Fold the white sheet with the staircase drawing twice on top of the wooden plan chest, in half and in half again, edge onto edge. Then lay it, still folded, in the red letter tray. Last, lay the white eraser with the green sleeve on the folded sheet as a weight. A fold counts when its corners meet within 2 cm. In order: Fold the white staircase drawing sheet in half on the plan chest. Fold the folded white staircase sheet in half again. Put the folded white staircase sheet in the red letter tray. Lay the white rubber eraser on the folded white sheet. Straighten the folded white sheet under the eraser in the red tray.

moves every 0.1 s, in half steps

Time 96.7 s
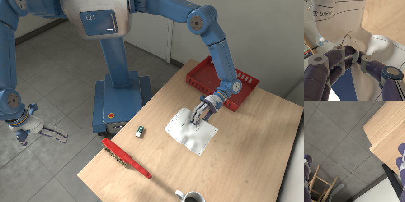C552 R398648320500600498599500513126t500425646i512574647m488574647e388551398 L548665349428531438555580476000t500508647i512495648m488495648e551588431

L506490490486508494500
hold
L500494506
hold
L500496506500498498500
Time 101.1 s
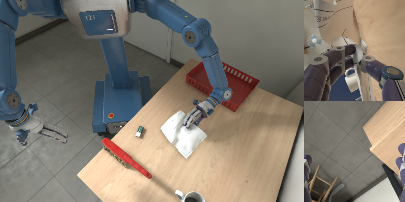C552 R398648320500600498599500513126t500425646i512574647m488574647e388551398 L543684356427535442547588494000t500508647i512495648m488495648e548599428

L506506522522490496500
L508506522522490496500
L508506520522490496500
L508506518522490496500
L506504518522490496500
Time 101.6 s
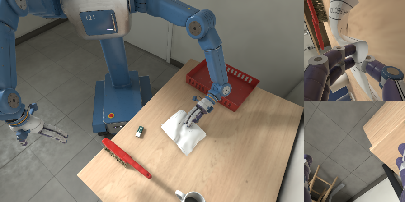C552 R398648320500600498599500513126t500425646i512574647m488574647e388551398 L545687360433549444549586516000t500508647i512495648m488495648e551591430

L506504516520490498500
L508504516520488498500
L508506516524488494500
L506504514524490492500
L504502510516494494500
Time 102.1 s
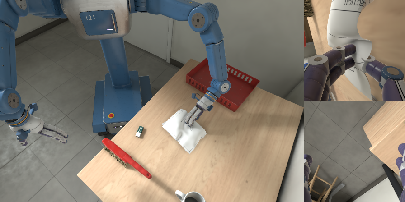C552 R398648320500600498599500513126t500425646i512574647m488574647e388551398 L547689363441562448549579537000t500508647i512495648m488495648e553585432

hold
hold
hold
hold
L500496506504498494500
